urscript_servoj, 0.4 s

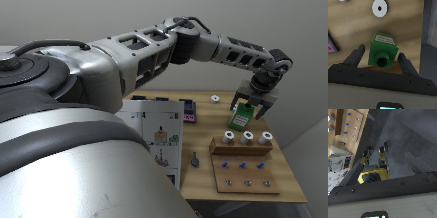R joints 123 51 -81 125 -52 104 -99, 276 -170 404, 0 0 -100, 0 -100 0, 110. L joints 83 22 -100 59 -90 75 -120, 564 158 96, 1 0 -100, 38 -93 0, 84. Torso joints 483. Base. Head 52 49. Camera 89 61 533, 41 52 -75, 78 -62 0
servoj([2.1512, 0.8849, -1.4188, 2.1901, -0.9075, 1.8182, -1.7203]) # right
rq_move(0) # right
servoj([1.4403, 0.3805, -1.7436, 1.0333, -1.5654, 1.3130, -2.0899]) # left
rq_move(60) # left
set_torso([0.483])
set_base([0.000, 0.000, 0.0000])
set_head([0.8996, 0.8497])

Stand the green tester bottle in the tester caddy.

rq_move(150) # left
set_head([0.8976, 0.8488])
